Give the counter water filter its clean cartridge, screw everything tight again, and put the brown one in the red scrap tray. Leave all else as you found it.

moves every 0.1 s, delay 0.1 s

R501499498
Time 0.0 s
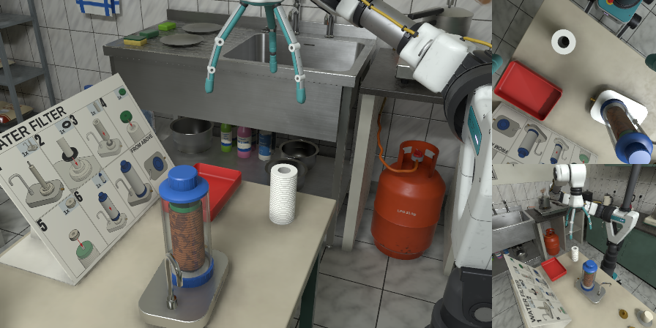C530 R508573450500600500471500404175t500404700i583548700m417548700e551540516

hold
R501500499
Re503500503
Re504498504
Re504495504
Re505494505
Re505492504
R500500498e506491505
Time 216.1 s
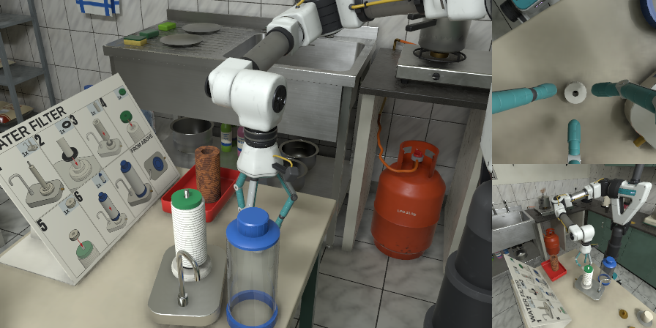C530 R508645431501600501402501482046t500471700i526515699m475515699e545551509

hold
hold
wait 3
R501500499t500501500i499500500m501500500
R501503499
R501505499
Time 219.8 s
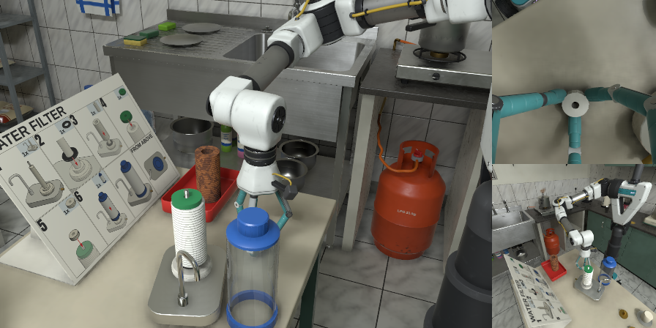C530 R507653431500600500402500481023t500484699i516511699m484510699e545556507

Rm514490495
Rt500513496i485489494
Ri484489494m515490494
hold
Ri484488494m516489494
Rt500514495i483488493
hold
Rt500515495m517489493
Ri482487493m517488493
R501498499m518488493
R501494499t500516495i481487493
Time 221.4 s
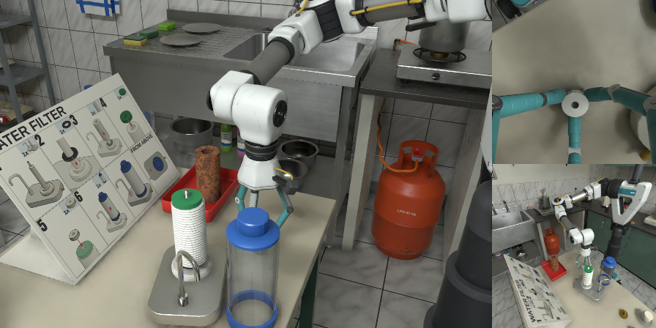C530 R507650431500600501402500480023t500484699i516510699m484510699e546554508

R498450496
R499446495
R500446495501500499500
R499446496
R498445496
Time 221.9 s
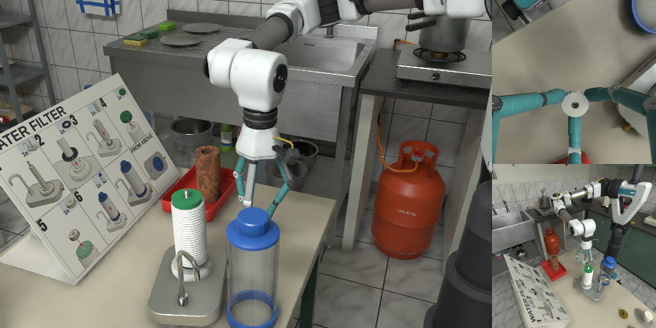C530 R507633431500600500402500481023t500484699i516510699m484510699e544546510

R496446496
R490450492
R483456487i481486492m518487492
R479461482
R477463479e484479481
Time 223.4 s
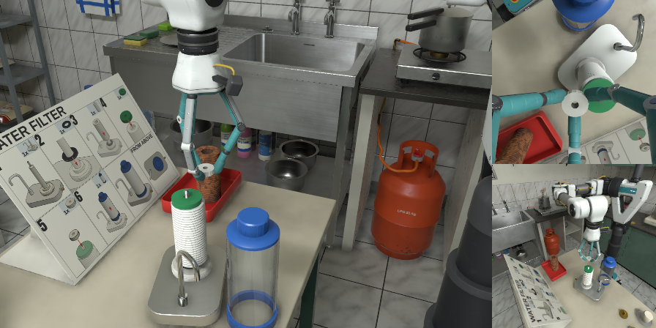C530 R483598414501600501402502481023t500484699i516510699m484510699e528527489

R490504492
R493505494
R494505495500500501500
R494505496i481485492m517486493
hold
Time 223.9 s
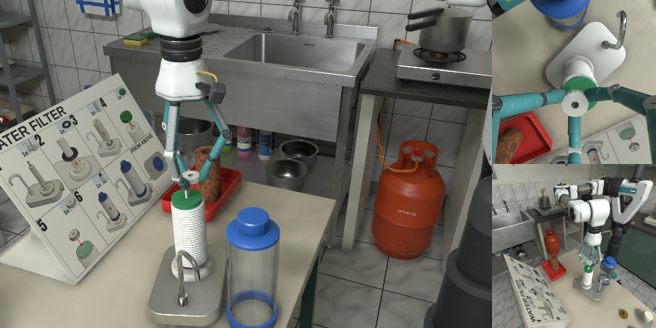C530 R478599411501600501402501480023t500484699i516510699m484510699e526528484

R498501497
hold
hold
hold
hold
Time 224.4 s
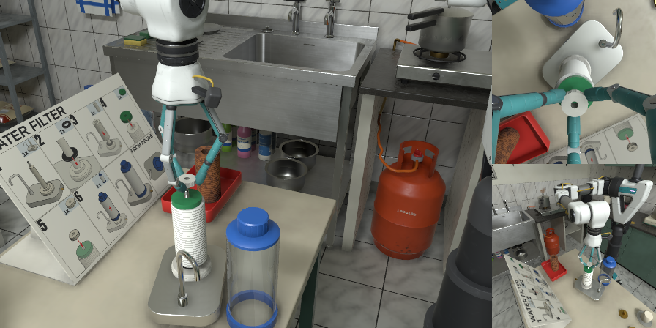C530 R476600410500600501402501481023t500483699i516510699m484509699e526528483

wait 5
R500501499
R499503500
R499504500
R499504500i482485492
R499503499
hold
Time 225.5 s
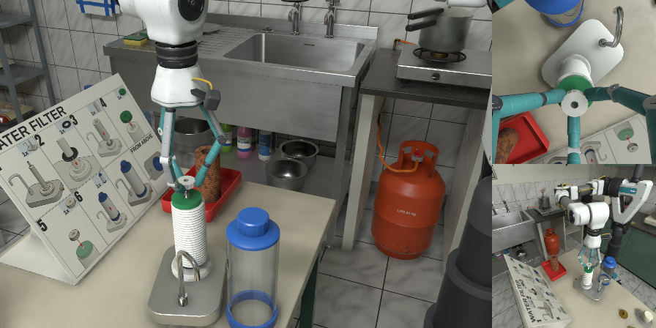C530 R476601410500600501402501481023t500483699i516510699m484509699e526529483

hold
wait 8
R501500499
hold
R501501499
R501501499
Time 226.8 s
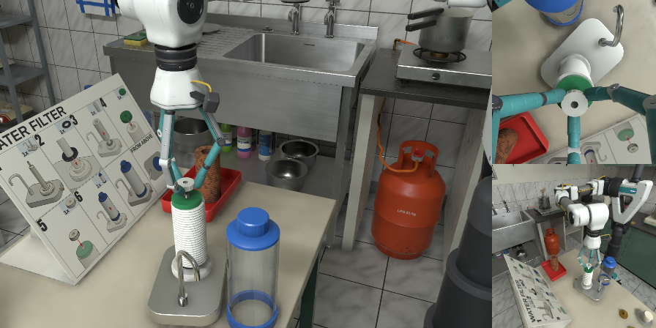C530 R476602410500600501402501481023t500483699i516509699m484509699e526529483

R501501499
R500502499
hold
hold
R501501498
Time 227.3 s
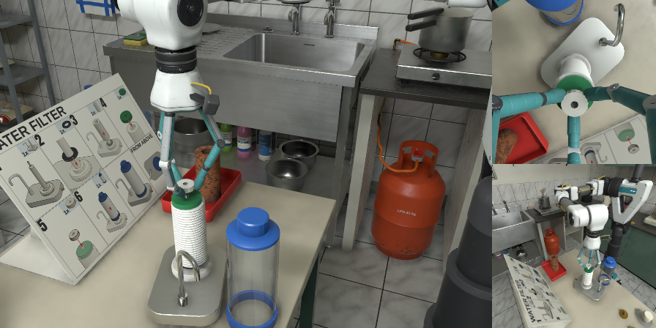C530 R476603410500600501402501481023t500483699i516509699m484509699e526530483

R501501498
R501502498
hold
R501502498
hold
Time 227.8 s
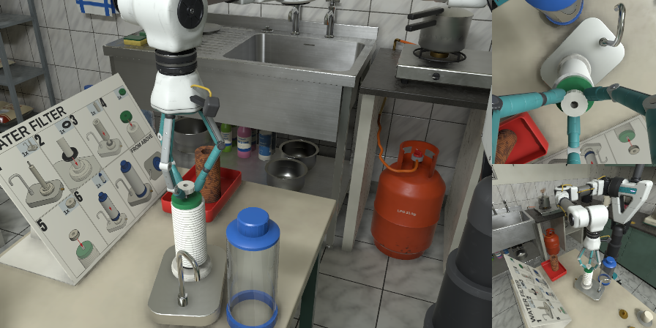C530 R476604410500600501402501481023t500483699i516509699m484509699e526530483

R501502498
hold
R501502498
hold
R501502499
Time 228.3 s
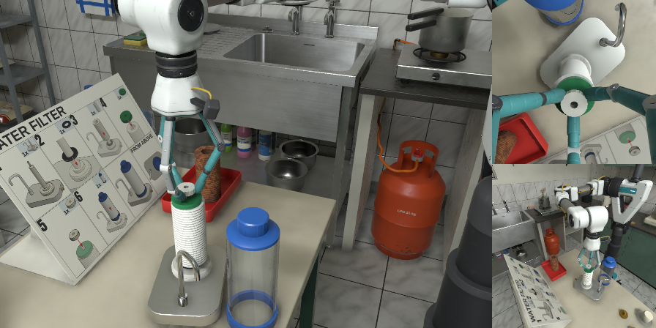C530 R476605410500600501402501481023t500483699i516509699m484509699e526531483

R501499498
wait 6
R501499499
R501499499500501500500
R501500499500509500500
R501500499500518500500
R501500499500526500500
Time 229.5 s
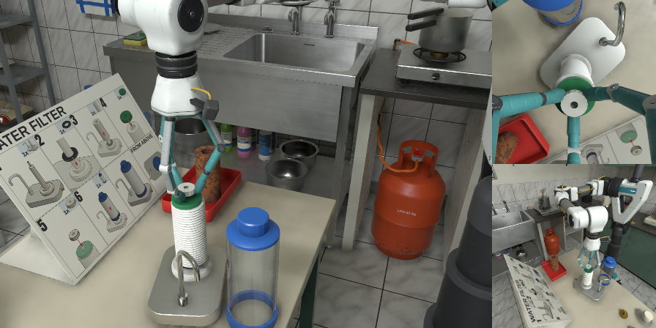C530 R476605410501600501401501485023t500483699i516509699m484509699e526531483

R501500499500530500500
R501499499500532500500
R501499499500533500500
R500499499500533500500
R500500499500533500500
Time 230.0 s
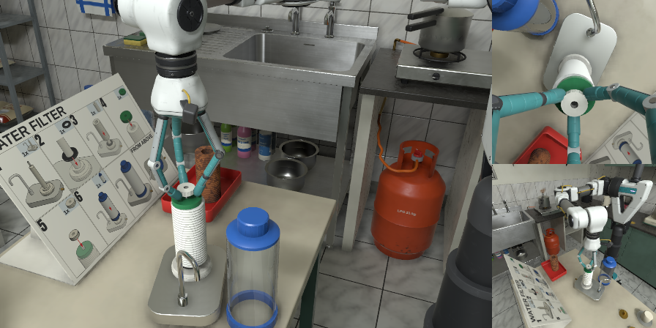C530 R476605411501600501402501520023t500483699i516509699m484509699e526531483

R500500499500533500500
R500500499500533501500i482486493m516486493
R500500498501532501500
R500500498501533501500
R500500498501536500500
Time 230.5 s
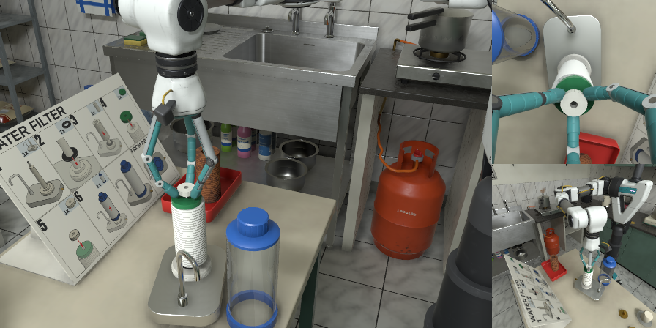C530 R476605411501600500423501563023t500482699i516508699m484508699e526532484

R500500499500541500500
R500500499500545500500
R500500499500547500500
R500500499500548500500
R500499499500548500500
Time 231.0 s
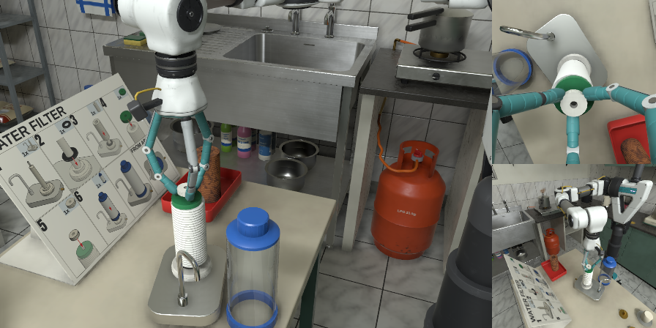C530 R476605411501600500462501592023t500482699i516508699m484508699e526532483

R500500499501548501500
R500500499501548501500
R500500499501548500500
R500500499500548500500
R500499500500548500500
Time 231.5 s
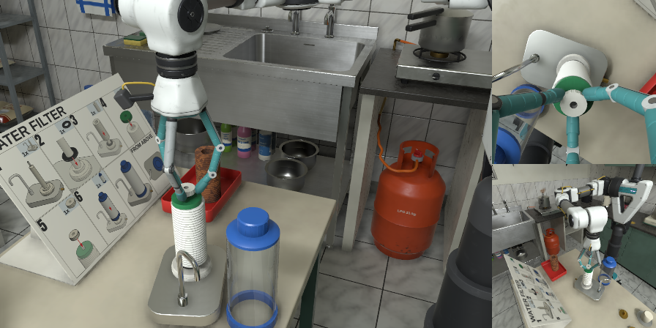C530 R476605411501600500531500595023t500482699i516508699m484508699e526533483

R500499500500548500500
R500499500500548500500
R500499500501548500500
R500499500501548500500
R500500500501548500500
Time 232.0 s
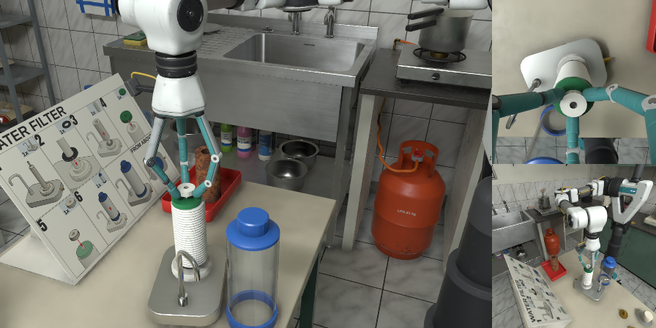C530 R476605410500600499581500558023t500482699i515509699m483508699e526534484

R500500499500548500500
R500500499500548500500
R500500500500548500500
R500500500501548500500
R501500500501548500500
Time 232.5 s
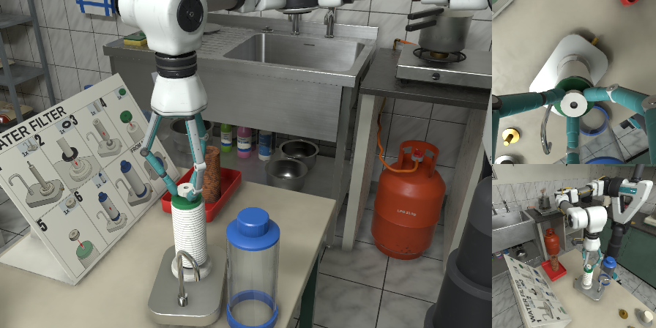C530 R476605410500600499600500504023t500483699i516509699m483508699e526535484

R501500500501548500500
R501500500501548500500t500518494i484485493m518488493
R501500500500548500500
R501500500500548500500
R501500500500548500500
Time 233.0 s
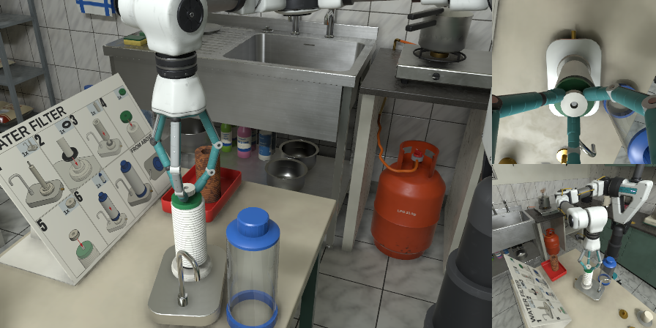C530 R476605410500600500583500444023t500483699i516509699m484509699e526536483

R501500500501548500500
R501500500501548500500i483486492m516486493
R501500500501548500500
R501500500500547500500
R501500500500536500500
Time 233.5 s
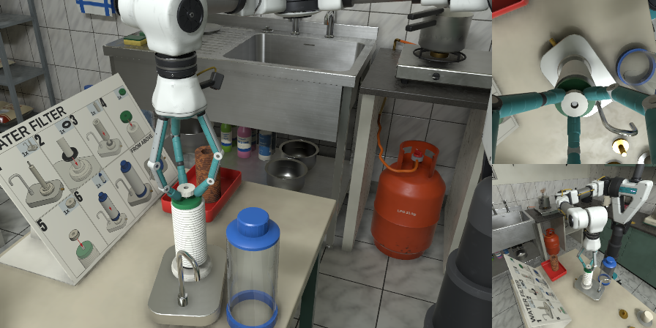C530 R476605410499600501527501404023t500483699i517509699m484509699e526537483

hold
hold
hold
hold
Ri481486492m517487493
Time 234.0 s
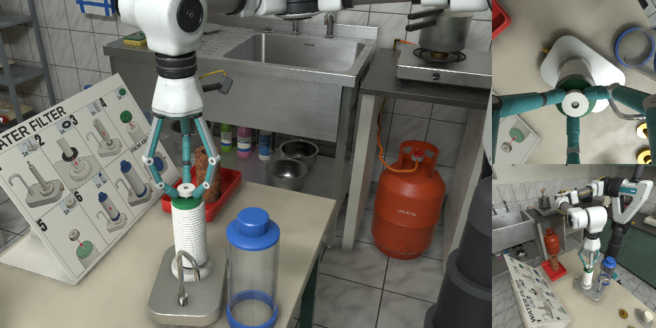C530 R476605410500600500502500400023t500484699i517509699m484508699e527538483

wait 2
R501499499t500509497i489492496m510493496
R501498499500496500500t500501500i499499500m501499500
R501497499500477500500t500499500i501500500m499500500
R502497498500455500500t500498500i501500500m499501500
R502498498500438500500t500498500i502500500m499501500
R501498498500429500500t500498500i502500500m499502500
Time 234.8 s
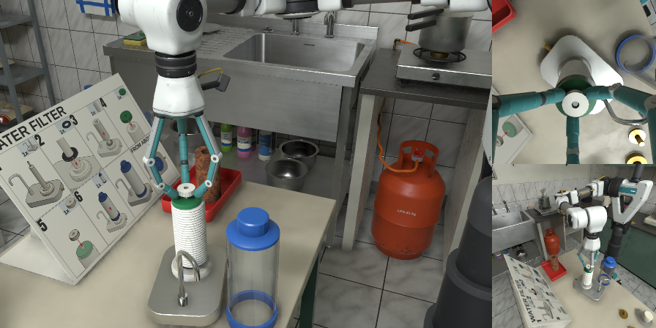C530 R476605410500600500513500401027t500482699i518511700m482509699e527537484

R501499498500425500500t500494500i503502500m496503500
R500499498500424500500t500493500i502502500
R501500498500423500500t500495500m498502500
R501499498500424500500t500499500
R501499499500424500500i500501500
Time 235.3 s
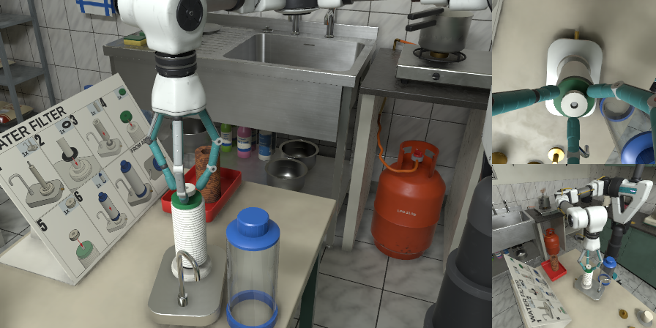C530 R476605410500600500592500461038t500474699i522512699m478512699e526535483

R501499499500424500500
R501499499500423500500
R501500499500423500500
R501500499500423500500
R501500499500424500500
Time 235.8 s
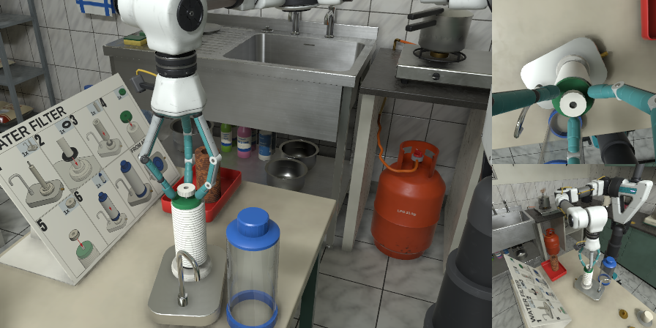C530 R476605411500600500581500558038t500475699i522513700m478513699e526533483

R501499499500424500500
R501499499500424500500
R501498499500423500500
R500498499500423499500
R500498499500423499500
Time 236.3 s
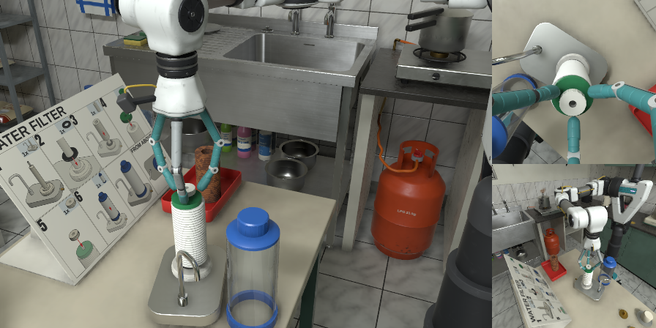C530 R476605411500600500494500600038t500475699i522513700m478513699e526532484

R501499499500424499500
R501499499499424500500
R501499499499424500500
R501499499500423500500
R500500498500427500500
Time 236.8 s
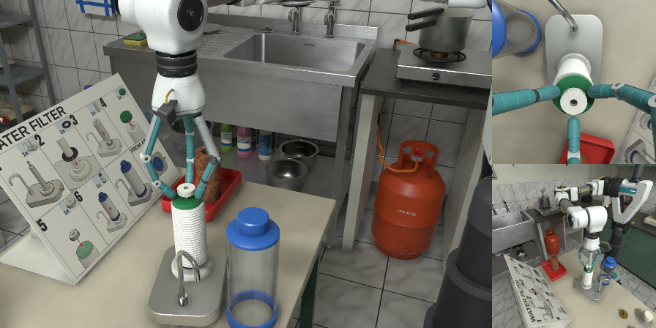C530 R476605411501600500412501547038t500475699i522513700m478513699e526531484

R500500498500446500500
R500500498500468500500
R501499499
Rt500502500i498498500m502499500
Rt500504500i496497500m504498500
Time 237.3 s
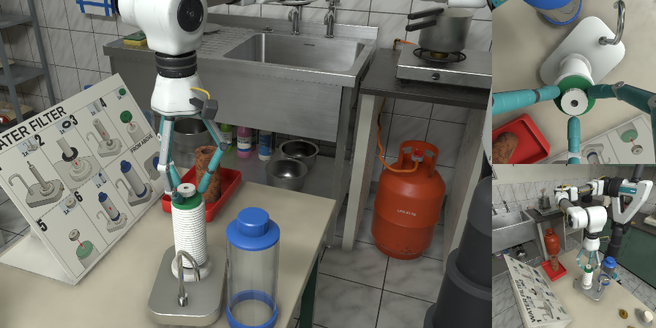C530 R475605411500600501402501482038t500475699i522513700m478513699e526531484

Rt500504500m504498500
Rt500504500i496498500m504498500
Rt500504500i499500500m504498500
Rt500504500m504498500
Rt500499500m504498500
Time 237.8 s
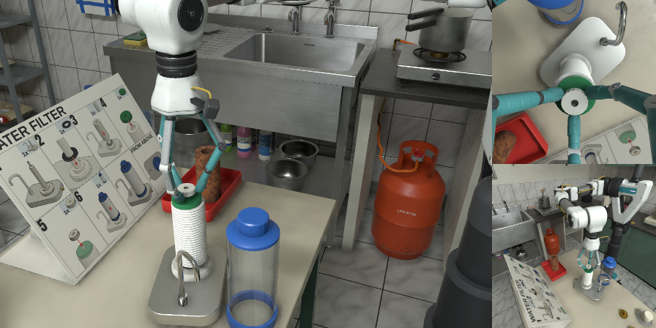C530 R475605411500600501402500481028t500480699i519511700m483510699e526531484

Rt500501500i498499499m501499500
Rt500507498i490494497m508495497
Rt500514496i483490494m515491494
Rt500515495i481489493m518490493
Ri481489493
Rm517489493
Ri481488493m518489493
Rt500515495
Ri481487492m519488492
hold
R501499499500502500500i480487492
R501499498500514500500
R501499498500528500500
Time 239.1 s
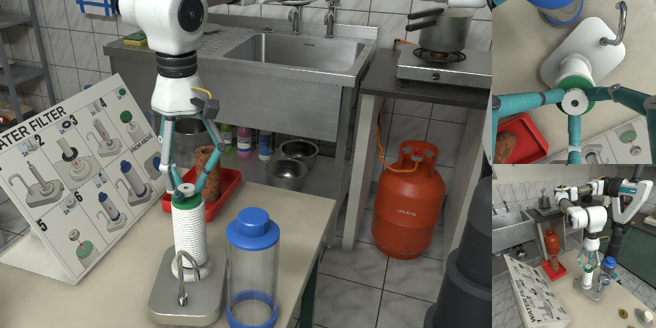C530 R476605411500600501402500482023t500482699i517510699m486509699e526531484

R501499498500540500500
R501499498500545500500
R501499498500547500500
R500499498501548500500
R500499498501548500500
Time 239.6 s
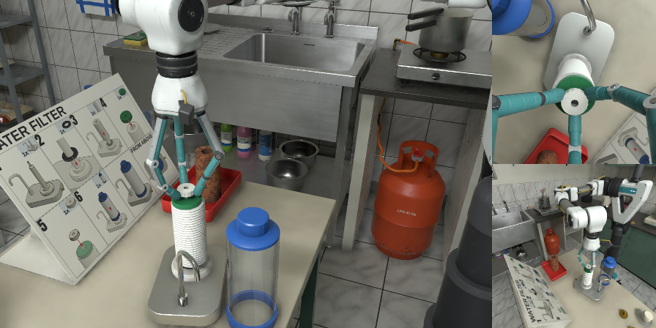C530 R476605411501600500406501533023t500482699i517510699m487509699e526531484

R500499498501548500500
R500499498500548500500
R500499498500548500500
R499499499500549501500
R499499499500549501500
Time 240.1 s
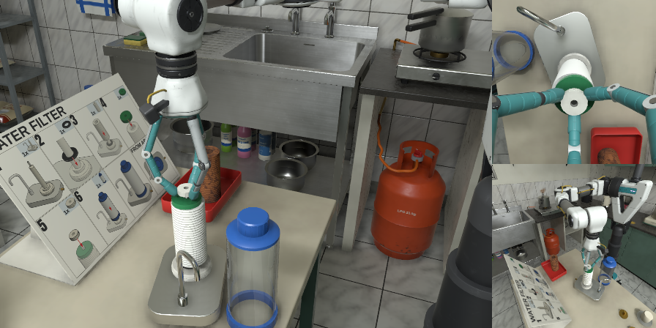C530 R476605411501600500444501583023t500482699i516509699m486509699e526532484

R499499499500549501500t500516495i480489493m518487492
R499499499500548500500
R499499499501548500500
R499499500501548500500
R499499500501548500500i482488493m520488492
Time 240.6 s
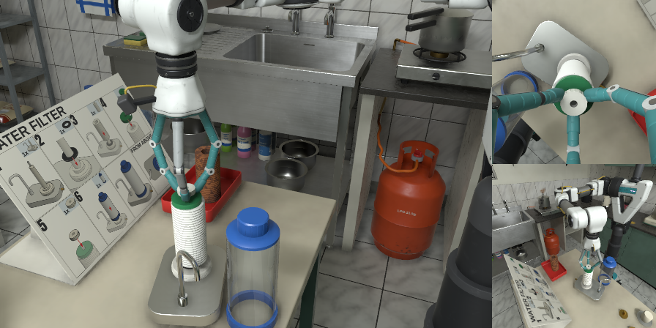C530 R476605411501600499506500600023t500482699i515510699m485508699e526532484

R499499500500548501500
R499499500500549501500
R499499500501549501500
R499499500501549500500
R500499501501548500500
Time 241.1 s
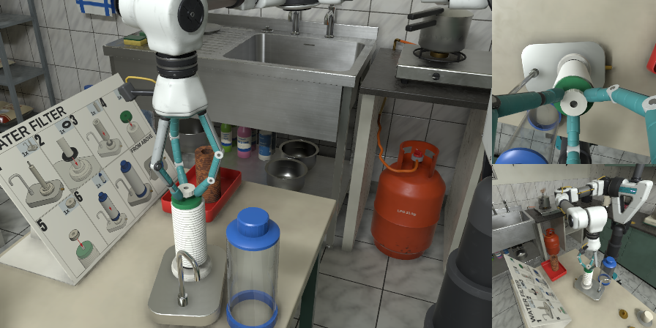C530 R476605410500600499564500576023t500482699i515510699m485508699e526533484

R500499501500548500500i483487493m520488492
R500499501501548501500
R500500501501548500500
R500499501501549500500
R500499501501549500500
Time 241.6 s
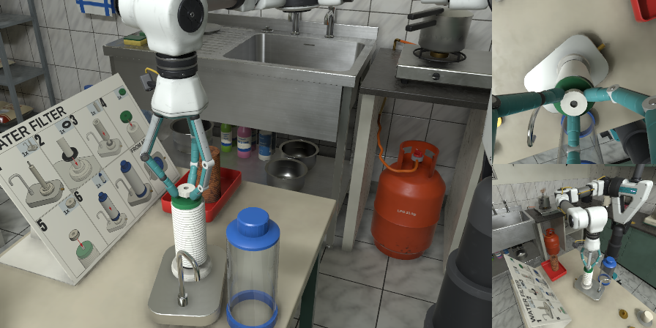C530 R476605410500600499597500523023t500482699i516510699m485508699e526534484

R500499501501549500500
R500499502501548500500
R501499502501548500500
R501500502501548501500
R501500502501548501500
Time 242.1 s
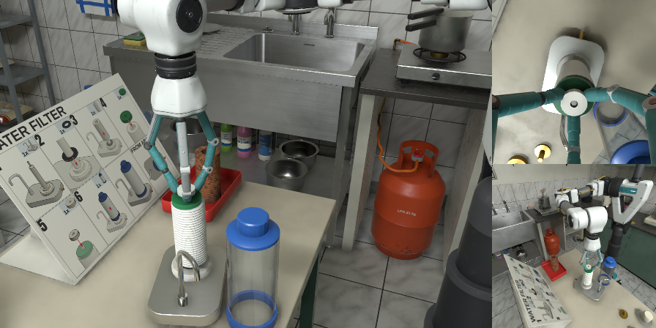C530 R476605410500600500592500460023t500482699i516510699m485508699e526535484

R501500502501549500500
R501500501500549500500
R501500501500549500500
R501500501501548500500
R502500500501548500500
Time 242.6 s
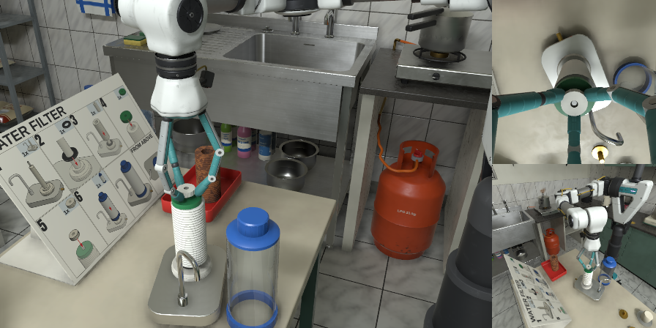C530 R476605410499600500549500413023t500482699i516510699m486509699e527536484

R502500500501546500500
R502500500500534500500
R502499500500520500500
hold
hold
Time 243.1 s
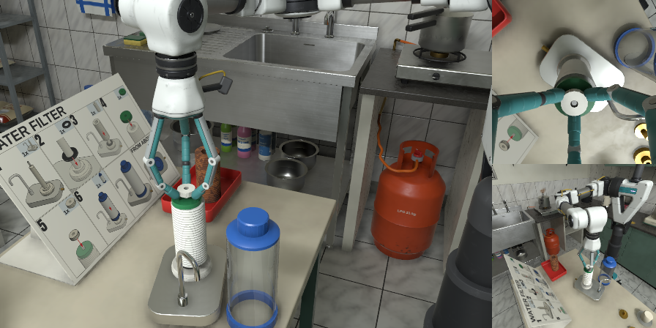C530 R475605410499600500504500400023t500482699i516510699m486509699e527537484

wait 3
Rt499508498i491493497m510493497
R502499500t500501500i500500501m500500501
Rt500499500i501500500m499500500
Rt500498500i501501500m499501500
Rt500498500i502500499m499500499
Rt500497500i502501500m499501500
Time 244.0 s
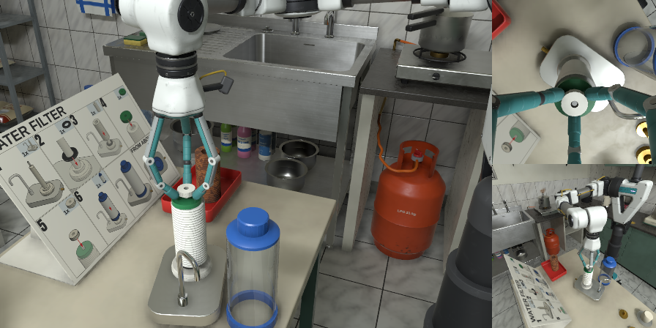C530 R476605410499600500502500400026t500481699i517511700m484510700e527537484

Rt500496500i504501500m495502499
Rt500496500m494503499
Rm496502500
hold
R500499498500488500500
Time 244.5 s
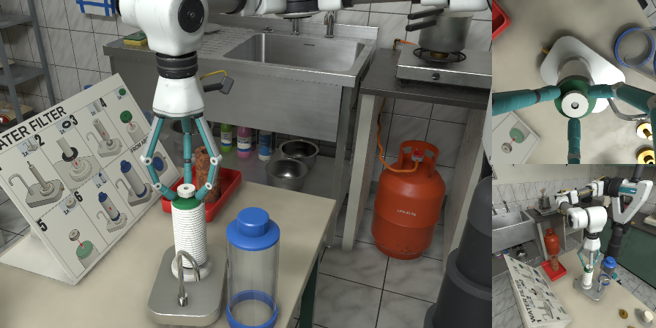C530 R476605410500600500502500400038t500475699i522513700m477513699e527537484

R500499499500466500500m501499500
R500499499500445500500
R501499499500432500500
R501499499500427500500
R501499499500425500500
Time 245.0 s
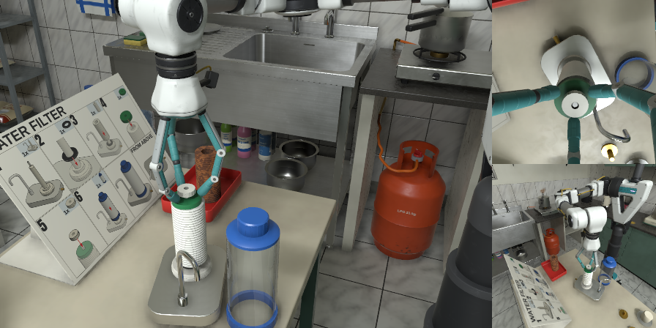C530 R476605410500600500545500411037t500475699i522513700m478513700e527536484

R501499499500424500500
R501499499500423500500
R501499499500423500500
R501499499500423500500
R501499499500424500500
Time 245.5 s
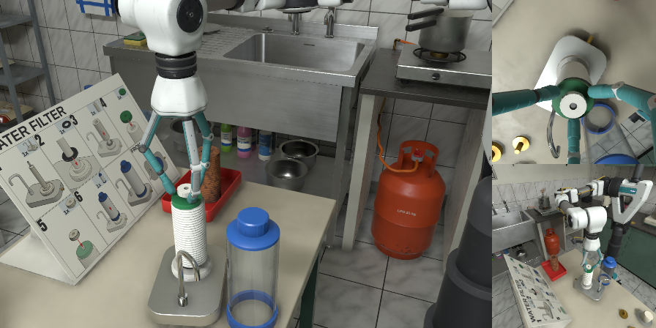C530 R476605411500600500600500501037t500475699i522513700m478513700e526534484

R501500498500424500500
R501500498500424500500
R500499498500423500500
R500499499500423500500
R500499499499423500500
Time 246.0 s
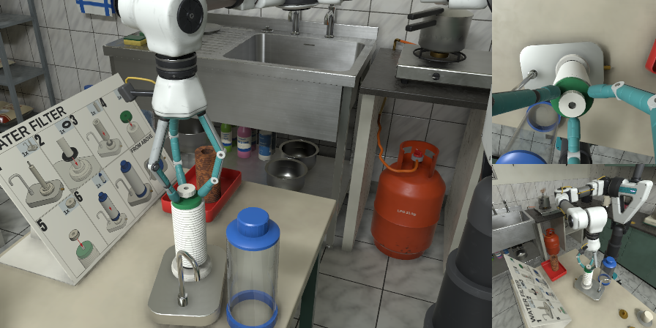C530 R476606411501600500560500580037t500475699i522513700m478513700e526533484

R501499499499424500500
R501499499500424500500
R501498499500424500500
R501498498500423500500
R501499498500423500500
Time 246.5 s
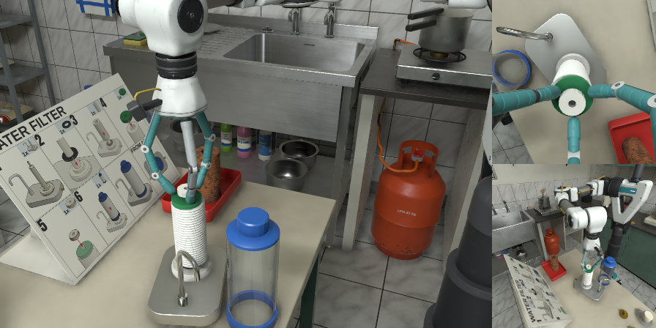C530 R476605411501600500455500589037t500475699i522513700m478513700e526532484

R502499498500423500500
R502499499500424500500
R502499499500424500500
R501499499500436500500
R501500499500457500500
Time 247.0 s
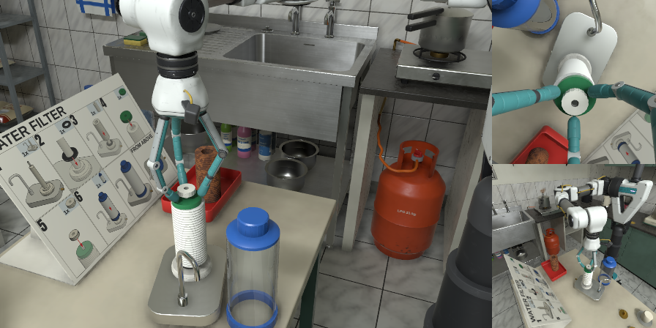C530 R476605411500600501400500509037t500475699i522513700m478513700e526531484

hold
hold
Rt500504500i495497500m504498500
hold
Rt500504500i495497500m504498500
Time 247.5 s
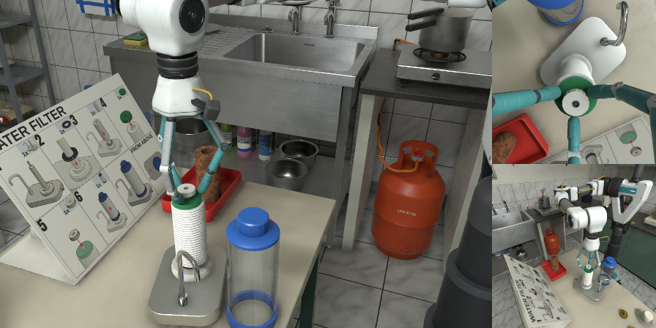C530 R476606411500600500402500481036t500476699i521512700m479512700e526531484

Rt500504500i499500499m504497500
Rt500504500m504497500
R501499499t500504500m504497500
Rt500501500i498499500m501500500
Rt500506498i490494497m508495497
Rt500512496i483490494m516491494
Rt500511496m515491494
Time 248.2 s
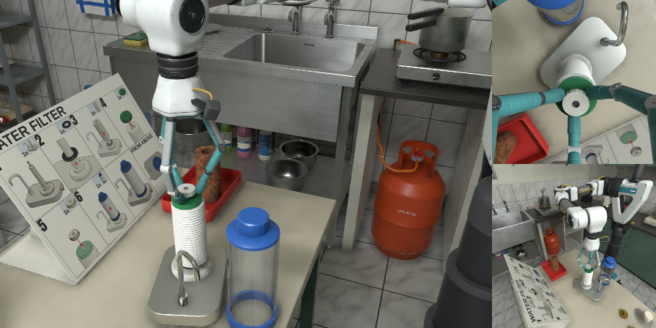C530 R476606411500600501402500481024t500482699i518510699m485509699e526531484

hold
Rt500511497m515491494
Ri484492495
Rm516491494
Rt500512496i483491494
Rm517490493
hold
R500498499500508500500t500513496i482491494
R500498499500521500500m518489493
R500498499500534500500i481491493
R500499499501543500500t500514495i480491493m518488492
R499498498501547500500t500515495i478491493m519487492
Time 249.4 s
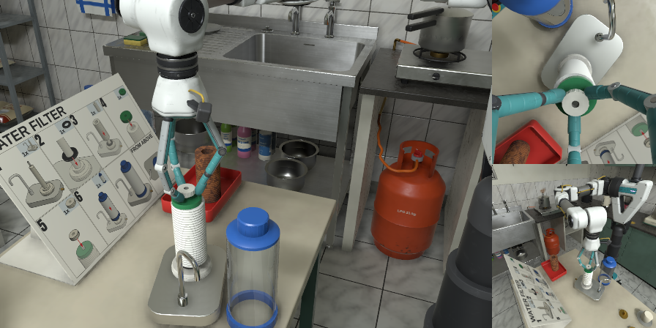C530 R476606411501600500400501497023t500483699i518509699m486509699e526531484

R499498498500548500500
R499498498500548500500
R500498499500548500500i479492493
R500498499500549500500
R499498499501549501500
